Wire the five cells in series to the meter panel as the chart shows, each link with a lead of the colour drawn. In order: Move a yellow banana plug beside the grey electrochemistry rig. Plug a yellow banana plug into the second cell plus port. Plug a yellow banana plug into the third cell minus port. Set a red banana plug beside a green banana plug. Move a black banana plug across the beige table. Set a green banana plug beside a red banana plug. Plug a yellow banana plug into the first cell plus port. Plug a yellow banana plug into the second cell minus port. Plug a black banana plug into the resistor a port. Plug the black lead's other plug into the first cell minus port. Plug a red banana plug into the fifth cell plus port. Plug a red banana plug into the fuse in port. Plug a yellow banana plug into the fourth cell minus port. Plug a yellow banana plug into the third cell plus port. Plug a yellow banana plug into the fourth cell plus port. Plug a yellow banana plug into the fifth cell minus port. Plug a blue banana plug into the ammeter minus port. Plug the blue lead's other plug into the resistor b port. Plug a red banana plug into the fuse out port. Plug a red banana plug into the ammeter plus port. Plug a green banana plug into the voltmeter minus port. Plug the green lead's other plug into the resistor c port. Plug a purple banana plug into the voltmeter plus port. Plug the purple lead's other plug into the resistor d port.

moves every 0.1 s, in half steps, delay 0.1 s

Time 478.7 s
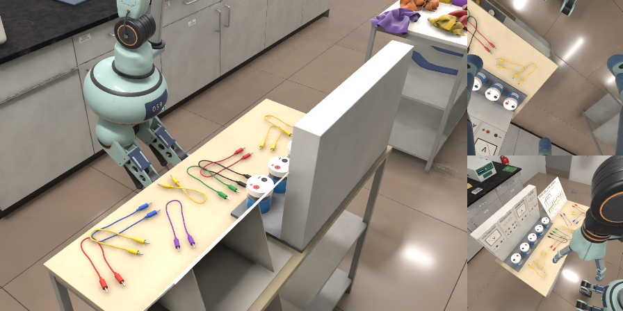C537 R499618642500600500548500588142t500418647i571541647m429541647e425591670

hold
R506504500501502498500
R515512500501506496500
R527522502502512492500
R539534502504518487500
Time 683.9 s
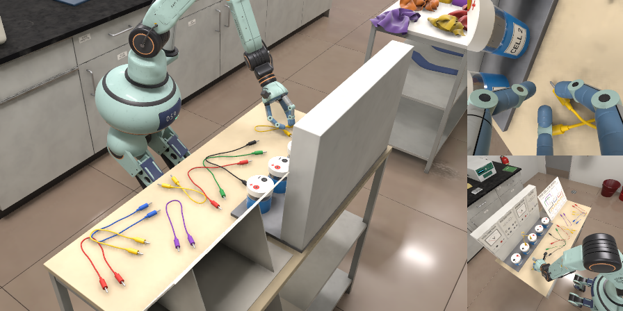C537 R550733601547569445452572549026t500479647i518511646m482510647e484611642

R496500499506496495500
hold
hold
hold
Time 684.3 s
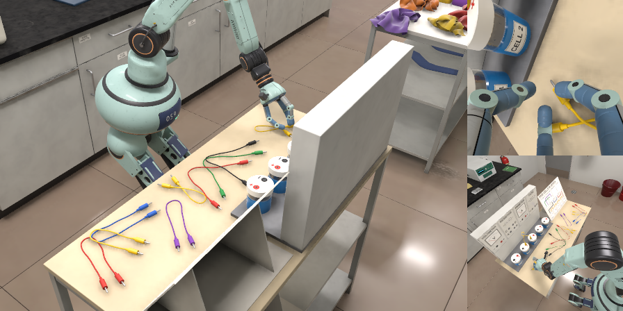C537 R550733601549569447452572550026t500479647i518511646m482510647e483611641

R501510502498508499500
R501518502499518498500
R503522503499522498500
R504520501496520499500
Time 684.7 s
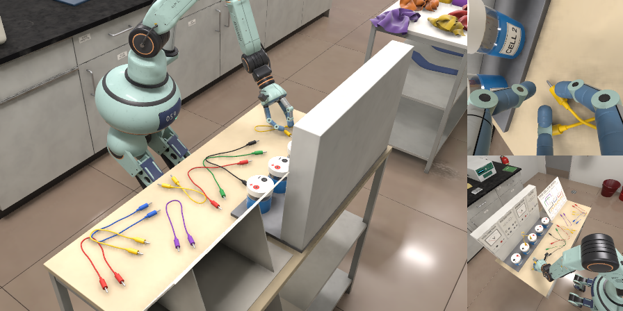C537 R550736601544568442459573554026t500479647i518511646m482510647e487614642

R500518500498512499500
R500514500
R500510500
R502508501
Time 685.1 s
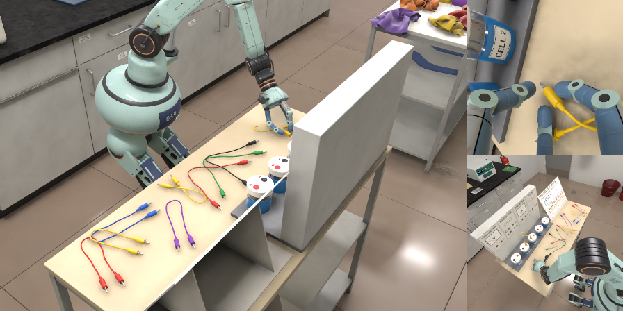C537 R550739601541567439462574556025t500479647i518511646m482510646e490617643

R500508500
R498510499
R498510499m499504501
R500510500
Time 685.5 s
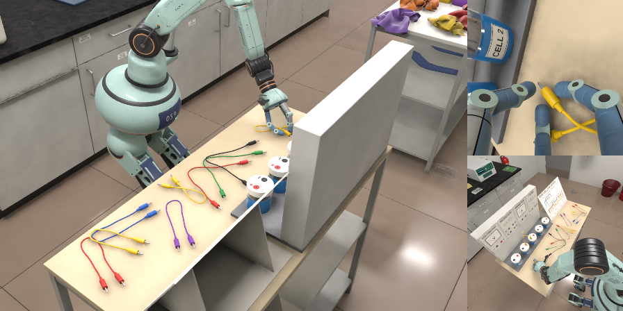C537 R550740601542567439462574556024t500479647i518511646m482505646e491618643

R500510500
R500512500m498508502
Rm497509502
R499512502m496510503
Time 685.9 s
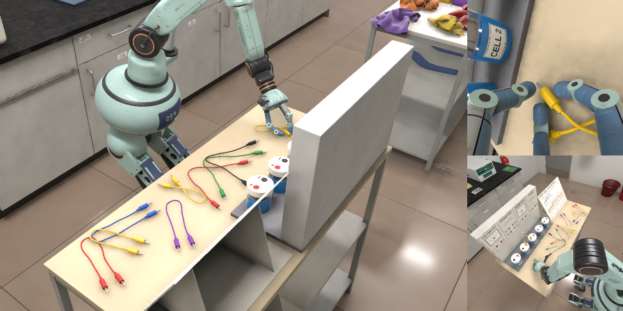C537 R550741601542568439463574556023t500479647i518510646m483503645e491618642

Rm496512503
Rm495513503
Rm495514503
Ri500503501m494516503
Rm494517503
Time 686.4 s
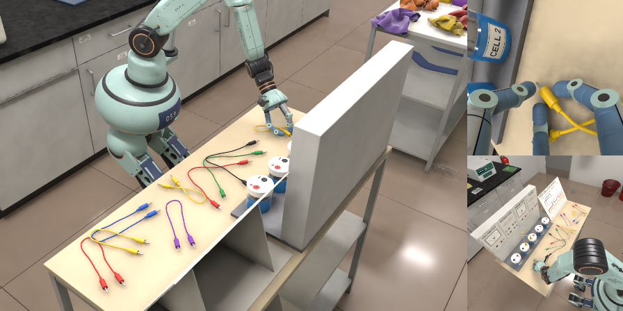C537 R550741601542568440463574556023t500479647i518509646m483503645e491618642

Rm494518503
Ri501503501m494519503
Rt500502499i499501500m500510502
R498514501t500506498i495498498m505504499
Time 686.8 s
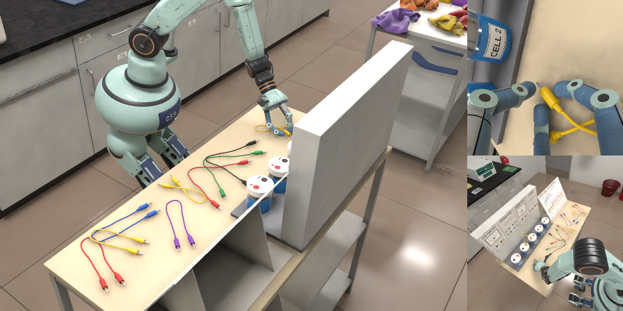C537 R550741601542568440463574557024t500479647i518510647m482505646e491618642

Rt500509497i490495496m510500497
Rt500509496i489495495m511500496
Ri492496496
Rt500495502i503502503m495506504
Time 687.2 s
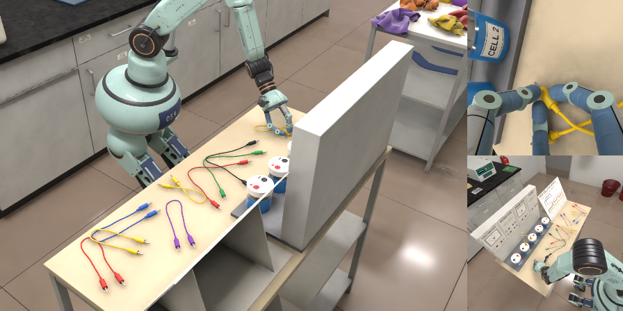C537 R550742601542568440462573556008t500489644i511506644m488499642e492619642

Ri505503504m494509506
Rt500495503i504503503m498510504
Rt500503499i498500499m504506500
Rt500508497i493497496m510503496
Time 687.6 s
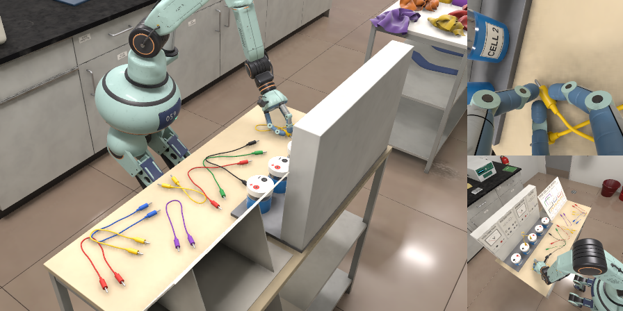C537 R550742601542568439462574556014t500483646i513506645m486500645e492619642

Rt500508496i491496495m511502496
Rt500505498i492497496
Rt500503499
hold
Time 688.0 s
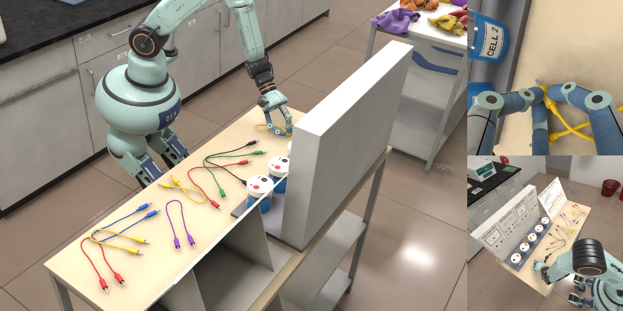C537 R550742601542568439462574556006t500490643i511505644m489498643e492619642

R501504498
Ri492497497m508503498
Rt500503499
hold
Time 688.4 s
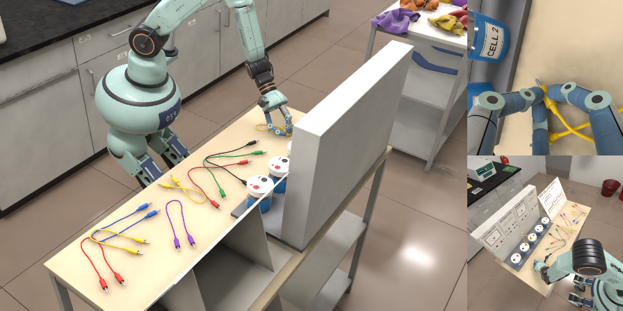C537 R550742601542568439462574556006t500490644i511505644m489499643e492619642

Ri492497496m509503497
Rt500503499m509502497
Ri491497496
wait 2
R500502500
R500498500
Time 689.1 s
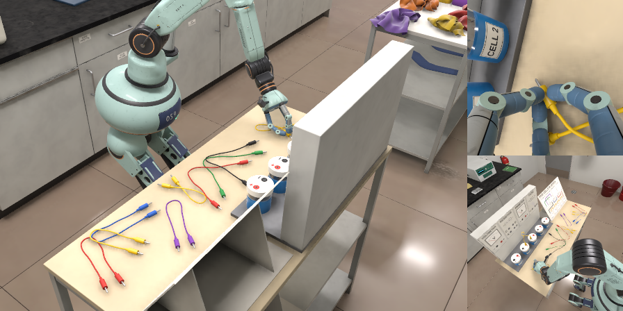C537 R550742601542568439462574556006t500491644i511505645m489499643e492619642

R500496500
R500494500i491496496m510501497
R500492500t500503499
R500492500m509501497
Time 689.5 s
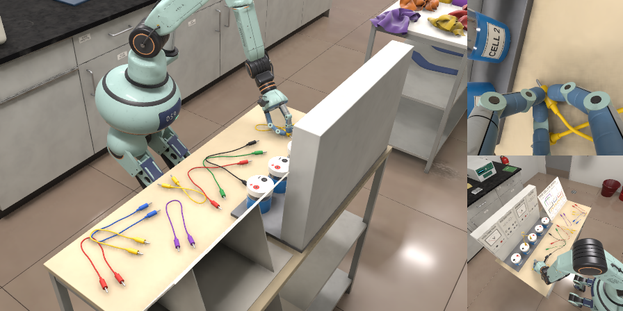C537 R550741601541567439462574556005t500491644i511505645m489500644e491618643

R499490502t500503499m510500496
R499488502i490496495
R500486500t500503499
R500488500
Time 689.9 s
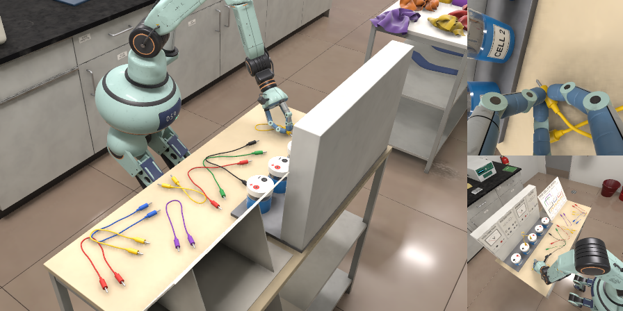C537 R550739601541567439462574556005t500492644i511505645m489500644e490616643

R500494500
Rt500503498
hold
R500500500
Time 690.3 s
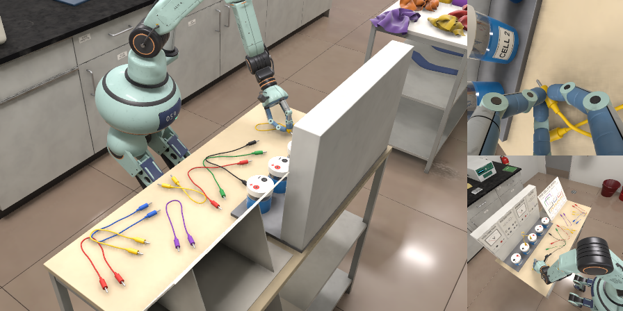C537 R550737601542567439462574556004t500493644i511505645m489501644e489616643

R502498499
R505494497500498500500
R512492495500492500500
R520492489500486500500
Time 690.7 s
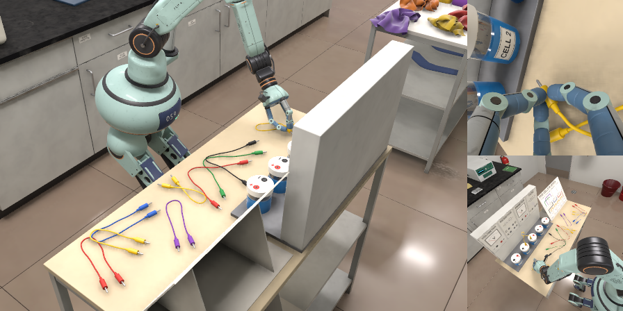C537 R551737601542567439461574555004t500493644i511505645m489501644e488615643

R526494483500482500500
R529498482500480500500
R528498483500478500500
R529498482500476500500
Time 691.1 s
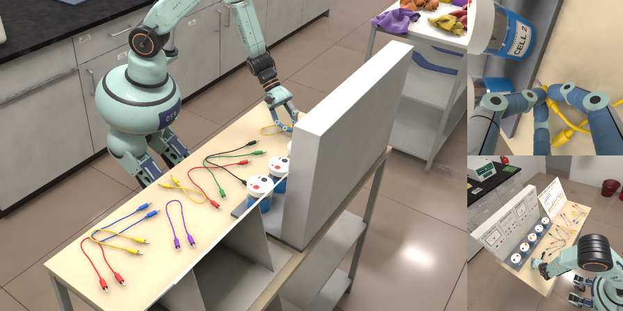C537 R557736597550568446454574549004t500493644i511505645m489501644e488615639

R531498482501478498500
R533500481501482498500
R536502479500490500500i490496495
R536506479500496500500
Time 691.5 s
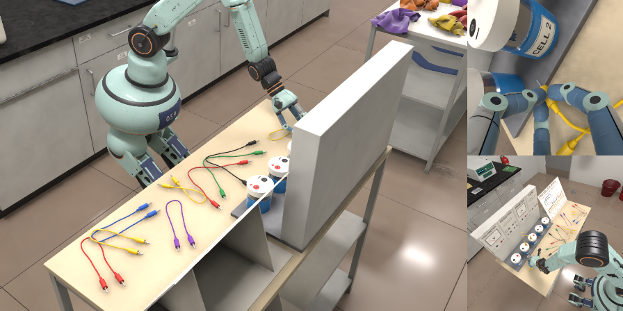C537 R564736593557567454447574542004t500493644i511505645m489501644e489618635

R528508483
R516510490
R507508496
hold
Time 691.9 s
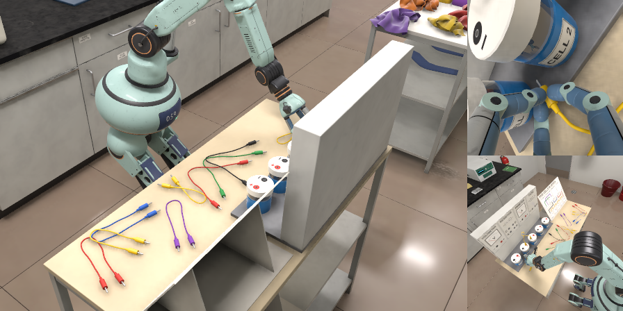C537 R569737590558568454447574542004t500493644i511505645m489501644e491621634

hold
hold
R498504501
R495506503
R493506502
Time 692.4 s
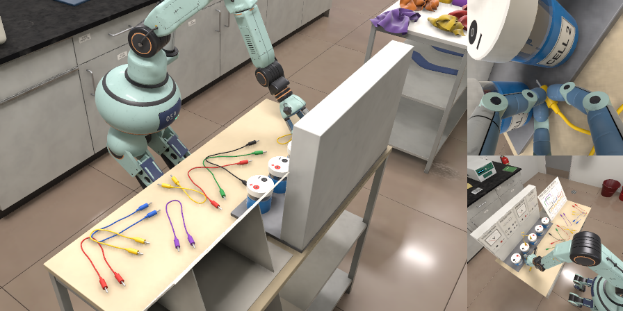C537 R569738590558567454447574542004t500493644i511505645m489501644e491621634

R496506501
hold
R498504499m511500496
hold
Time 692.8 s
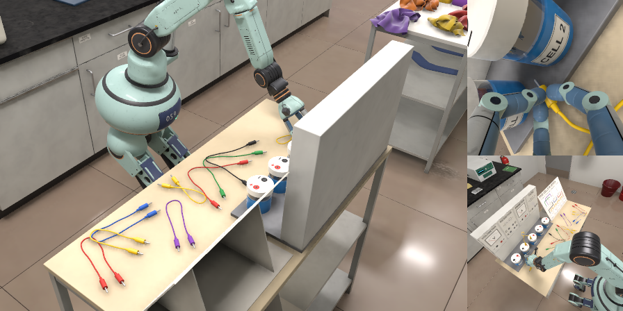C537 R568739591558567454447574541004t500492644i511504645m489500644e491621634

hold
R500500500i490498496
hold
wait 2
R500500500i490498495
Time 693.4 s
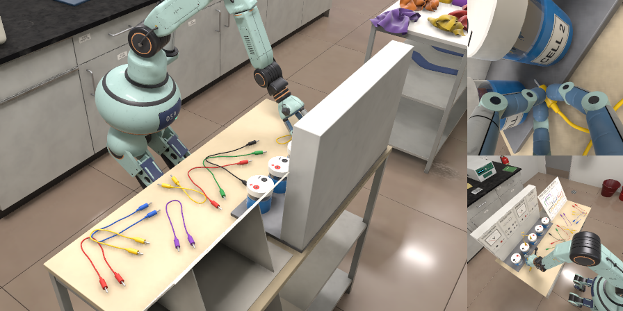C537 R568739591558567454447574542004t500492644i511504646m489500645e491621634

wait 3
Rm510498496
Rt500501499i495499498m505500498
Rt500499500i501500500m500501500
Rt500498500i502501500m498502500
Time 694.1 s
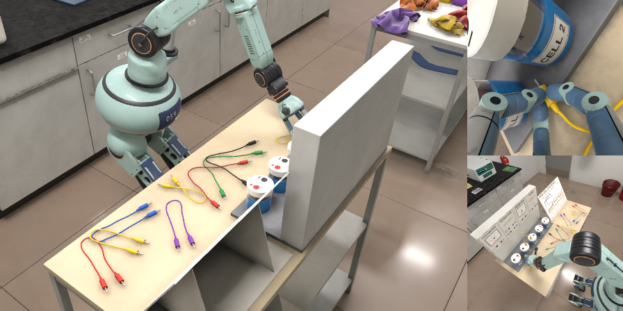C537 R568739591558567454447574542004t500492644i511504646m489500645e491621634

Rt500496500i504502500m496503500
Rt500492501i506505500m494506501
Rt500492502i506506501m493509502
Rt500493502i504505501m496507501
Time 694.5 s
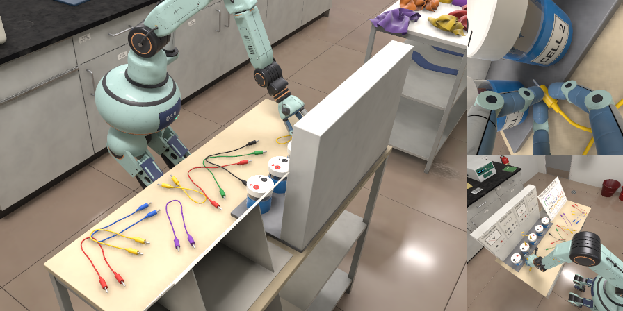C537 R568739591558567454447574542015t500486645i515506645m484504645e491621634

Ri503505502m499505501
Rt500497501i503505502m500504501
Ri503505502m500504501
Ri503505502m499505501
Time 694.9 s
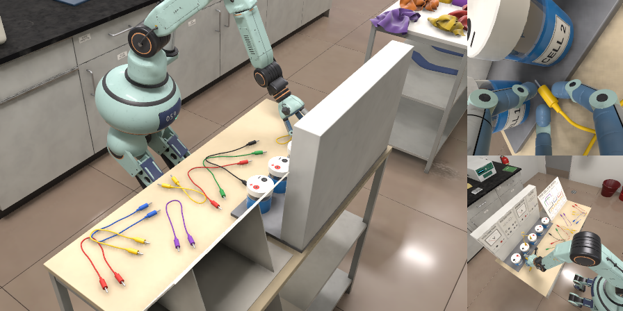C537 R568738591558567454447574542022t500480646i516508646m483508646e491621634

Ri503506502
Ri504506502m499506501
R498506499
R496512501i504506502
R493514502i504507503m499506502
R493514502i505508503
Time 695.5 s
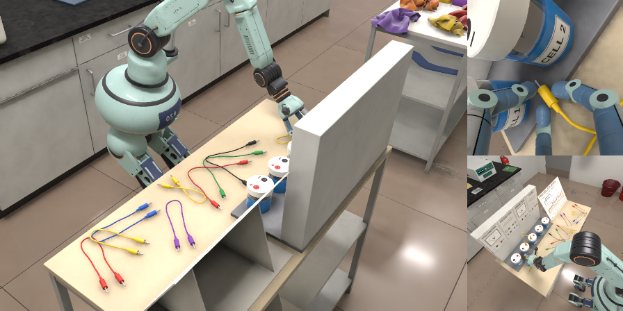C537 R568739591558567454447574541023t500480647i517509646m482506645e491621634

R498512501m499509503
Ri502502501m498508503
Ri498497499m497509503
Ri497496499m496509503
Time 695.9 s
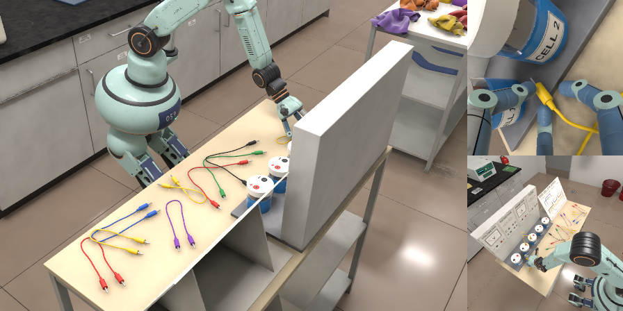C537 R567739591558567454447574542026t500480647i520514648m485509645e491621634

hold
Rt500503500i496496499m499503503
R501508498t500503499i495496498m502499500
Rt500506498i492495496m506496498
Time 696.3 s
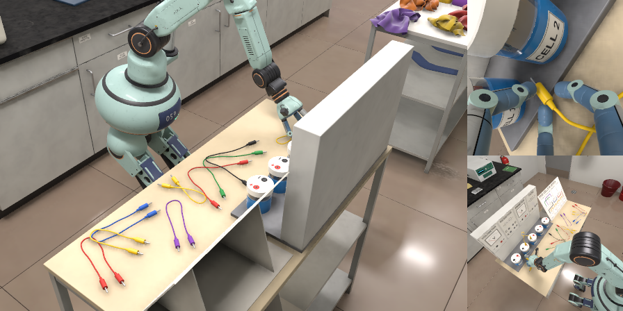C537 R567740592558567454447574542020t500482646i516509647m485508646e491621634

R503508497t500508497i490494495m509495496
R505506497t500507497
hold
R503506497t500506497i493495496
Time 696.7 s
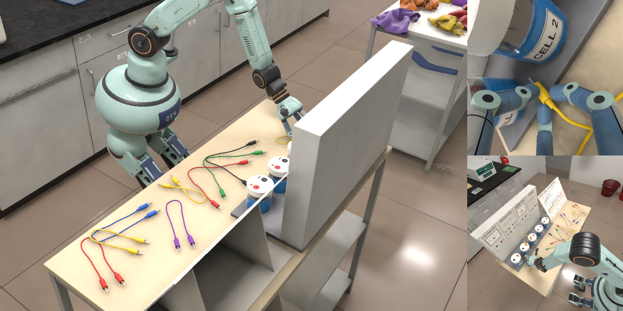C537 R567740592558567454447574542012t500485645i512507645m489506644e492621634

Ri493496497
hold
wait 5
R501504496
R499502498
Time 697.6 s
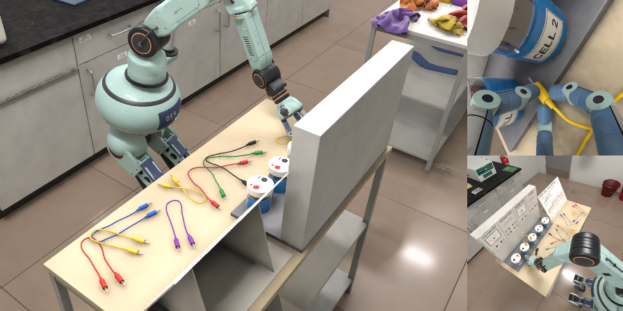C537 R567740592558567454447574542012t500485645i512507645m488506644e492621634

R499498498
R498496499
R498494501m507496496
R499492504t500503499i493497496
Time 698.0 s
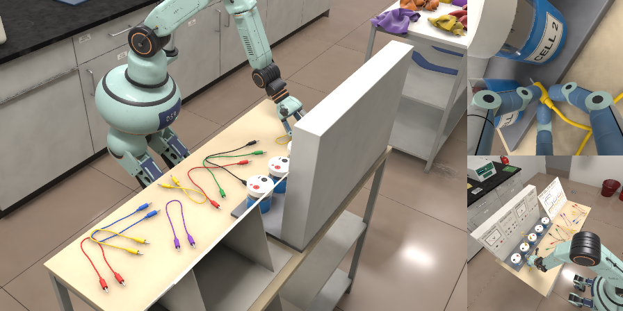C537 R567739591558567454447574542010t500487644i512506645m488505644e491621634

R499488504m508497496
R497486503
R498484501
R498482501i493498496
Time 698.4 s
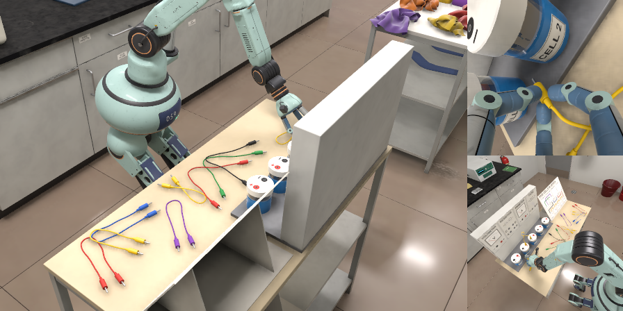C537 R566736592558567454447574542009t500487644i511506644m488505644e489618635

hold
R498496499
Ri492499497m508498496
hold
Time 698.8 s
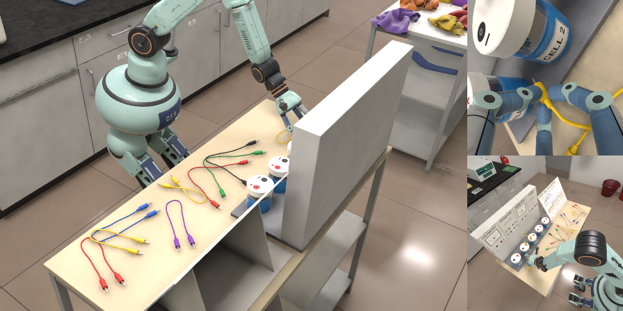C537 R566735592558567454447574542009t500487644i511506644m488505644e488617635

hold
R497496503504502499500
R494490505509506497500m509498496
R490482505514510494500
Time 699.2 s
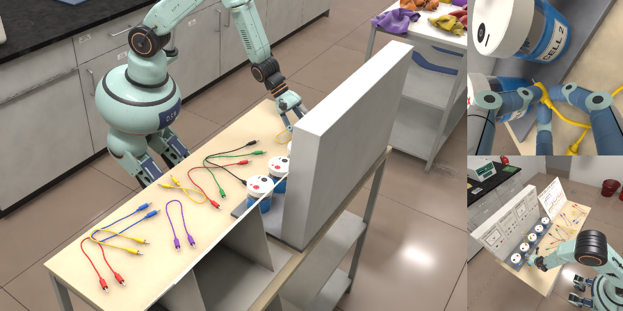C537 R565734593558568455449573545010t500488644i511507645m489506644e487616635

R489476507519512493500t500501500
R492476506525516495500i491499496
R496478505527518494500
R497480503528518492500
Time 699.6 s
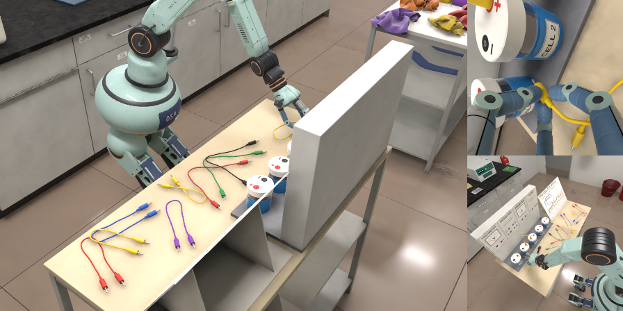C537 R564729594557572461458566562010t500487644i511507645m489506644e482612636

R495482503525518493500
R496482501525518495500
R498484501526520495500
R499482502527520494500
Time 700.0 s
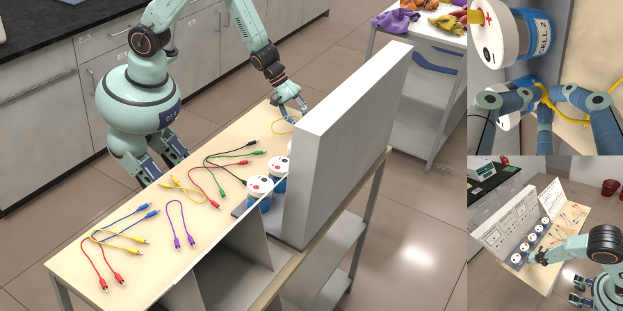C537 R563726595555577467472554579010t500488644i511507645m489506644e479609636

R502480501525518493500m509498496
R501480498525520495500
R502480501526520495500
R504476501526520495500
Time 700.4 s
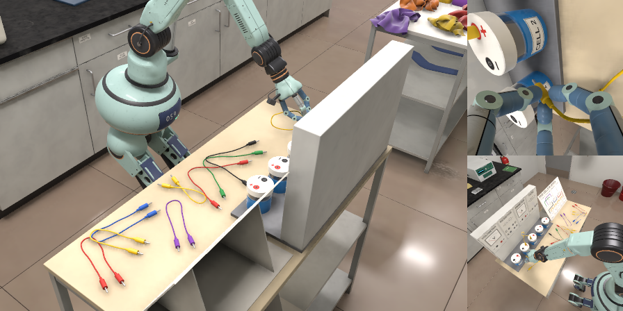C537 R563721595554580474487539591010t500488644i511507645m489506644e476607636

R504476501526520495500
R504478501526520495500
R504480501526520497500i490499496m510498496
R504482501526520497500
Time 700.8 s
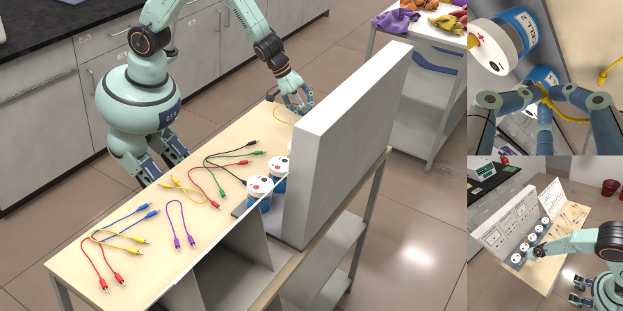C537 R564717596553583482502521598010t500488644i511507645m489506644e473606636

R506480500526520497500i490499495m510498495
R507478498525520499500
R507478498525520499500t500505498i493494496m507496497
R506480500525520499500t500503499i495495498m505497498
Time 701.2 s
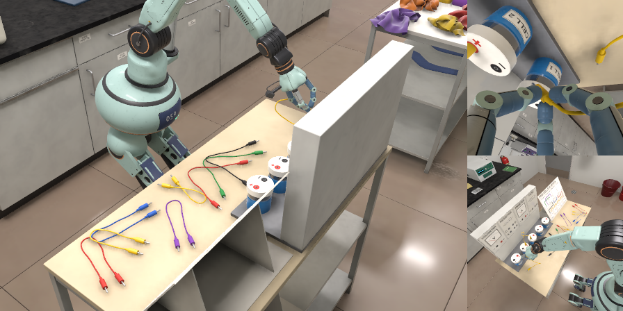C537 R565712596552585489518502598008t500488644i510508644m490506644e472605636

R506482500525520499500t500502500i497496499m503498499
R507484498527520502500t500502499i496497498m504498498
R507488498526520504500t500503499i495497497
R511486497526520504500t500504498i494497497m505498498
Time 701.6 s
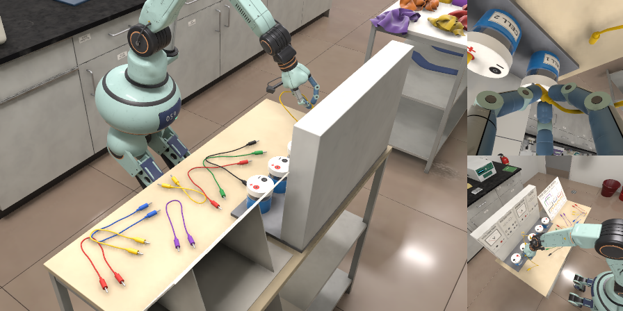C537 R566709596550586498533483593009t500487645i511506645m490505644e473606634

R516484496524520503500
R516488495524520503500
R519490493526520504500i494496497m506497497
R521490494526520504500t500504498
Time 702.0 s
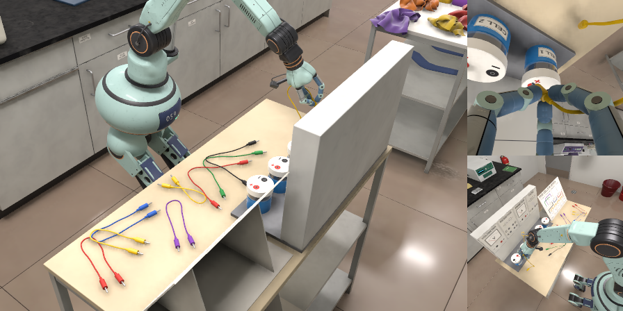C537 R570706595549587507547468582008t500487645i511506645m490505645e475609631

R523492494525520506500t500505498i493496496
R523492492525520506500i492496496m507497497
R524494491525520508500t500506497m507496496
R524494491525520508500
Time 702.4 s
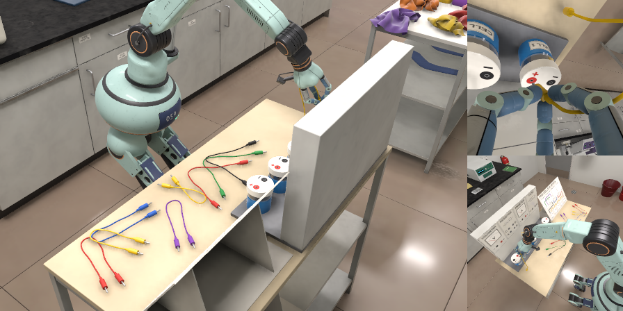C537 R574704594546587516560456567008t500488645i511506645m490505645e480613627

R521494494525518508500i492495496m508496496
R516494496524518509500t500506498
R514498496524518511500
R521510487519514508500
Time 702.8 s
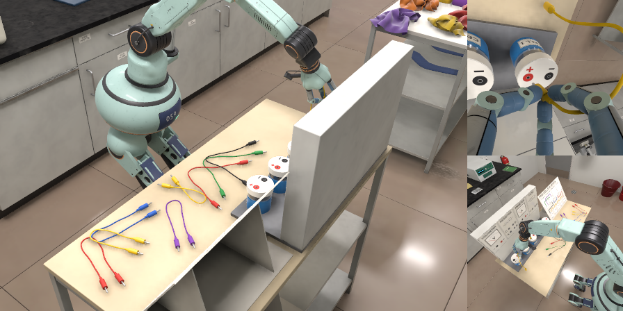C537 R578703593542587526572450549008t500488645i511506645m490505645e484619623

R528524483510508503500
R525526487504504501500
R514518494502500501500
R504510499
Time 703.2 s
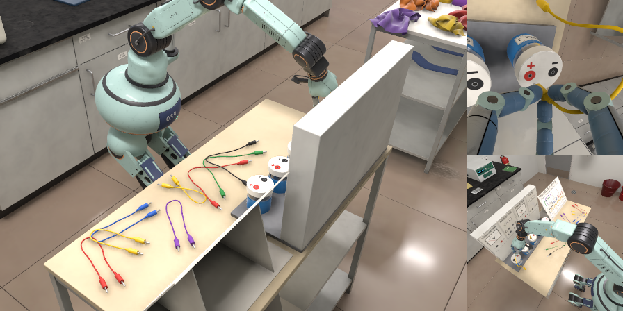C537 R583708590541586529575450544008t500488646i511506645m490505645e489626619

hold
R500500500
hold
hold
R500500500501502504500
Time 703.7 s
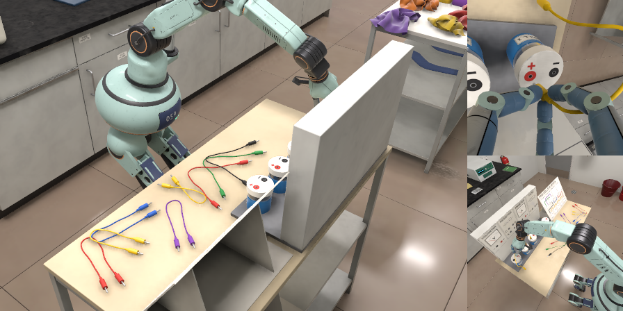C537 R583708590542586529574449544008t500488646i511506645m490505645e489627619

R500498500504502507500
R502498499507500512500i491495495
R503496497508498515500
R503498497509500517500
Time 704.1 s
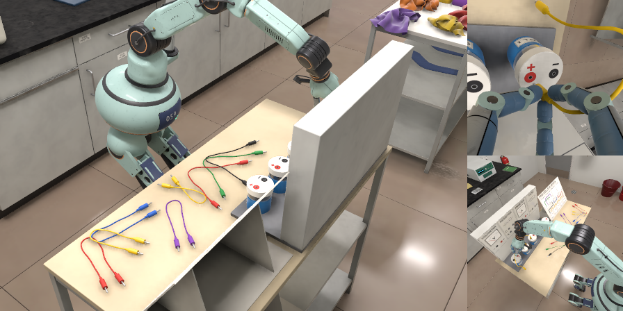C537 R583708590536588531578453542007t500488646i511506645m490505645e492632618

R502500499511500518500
R504502499511500518500
R503504497509500517500
R502504499508500515500
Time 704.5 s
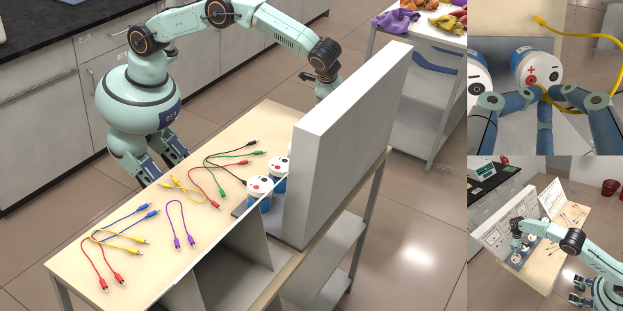C537 R583708590524589538584461538007t500488646i511506645m490505645e498644614

R502502501505500510500
hold
hold
hold
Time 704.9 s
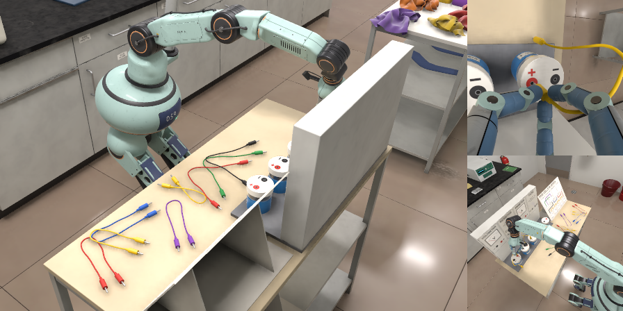C537 R583708590518589541586465537007t500488646i511506645m490505645e500650613

R500502500
hold
hold
R498500499
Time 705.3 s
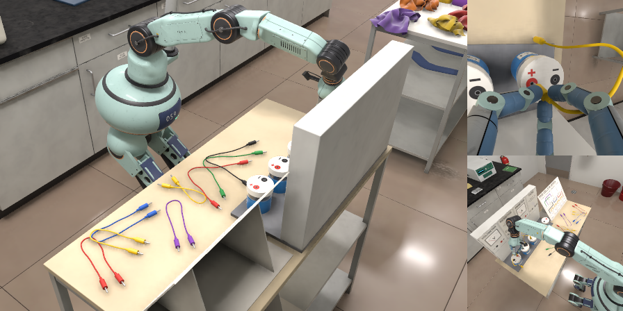C537 R583708590518589541586465537007t500488646i511506645m490505645e500650612

R499502498
R499504498
R501506498
R500506500
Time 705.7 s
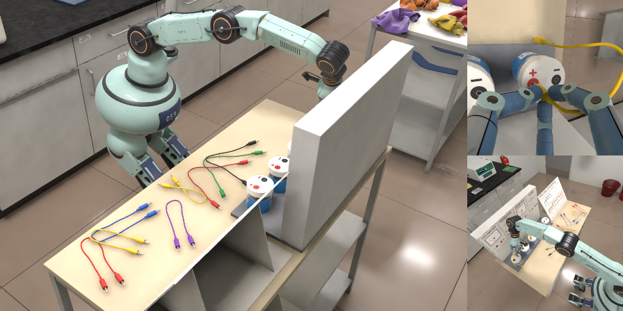C537 R583709590518589541586465537007t500488646i511506645m490505645e500650612

R500506500
R500504500
R500504500
R500504500
